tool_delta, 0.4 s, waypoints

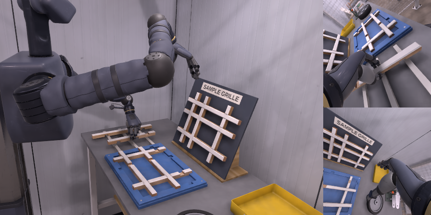R 83 220 1036, 0 100 0, 97 0 26, 96, tips 15 -12 123, 21 106 124, 4 106 125, -13 107 122, -28 104 102. L -156 677 1418, 0 100 0, -48 0 88, 17, tips 15 -31 124, 23 -62 126, 6 -62 125, -10 -40 58, -21 -40 52. Camera 712, 1 33 95, 100 -3 0

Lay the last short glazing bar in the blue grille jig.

R499500500 L500500481500500500485t501485496i499508498m500508497r499498498l500499499
